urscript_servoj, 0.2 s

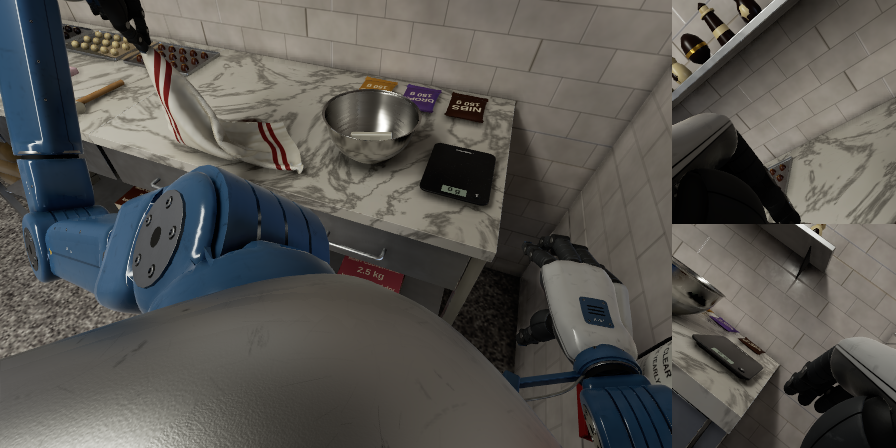R joints 30 14 -62 126 9 -56 26, 525 245 58, 33 46 -82, 47 67 57, 136, tips 21 -15 175, 30 149 177, 6 149 178, -18 150 173, -40 147 146. L joints -46 40 117 102 54 -88 -3, -3 1008 303, 15 30 -94, -43 -84 -34, 0, tips 21 -54 178, 24 -73 178, 9 -64 89, -15 -61 80, -31 -60 72. Torso joints 381. Camera 82 78 593, 26 62 -74, 92 -38 0
servoj([0.5201, 0.2510, -1.0763, 2.1906, 0.1652, -0.9724, 0.4576]) # right
rq_move(0) # right
set_thumb([0.021, -0.015, 0.175]) # right
set_index([0.030, 0.149, 0.177]) # right
set_middle([0.006, 0.149, 0.178]) # right
set_ring([-0.018, 0.150, 0.173]) # right
set_little([-0.040, 0.147, 0.146]) # right
servoj([-0.8003, 0.6957, 2.0427, 1.7834, 0.9478, -1.5432, -0.0593]) # left
rq_move(255) # left
set_thumb([0.021, -0.054, 0.178]) # left
set_index([0.024, -0.073, 0.178]) # left
set_middle([0.009, -0.064, 0.089]) # left
set_ring([-0.015, -0.061, 0.080]) # left
set_little([-0.031, -0.060, 0.072]) # left
set_torso([0.381])

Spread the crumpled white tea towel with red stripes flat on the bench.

set_index([0.030, 0.148, 0.177]) # right
set_thumb([0.022, -0.076, 0.171]) # left
set_index([0.026, -0.055, 0.171]) # left
set_ring([-0.015, -0.062, 0.079]) # left
set_little([-0.030, -0.059, 0.073]) # left
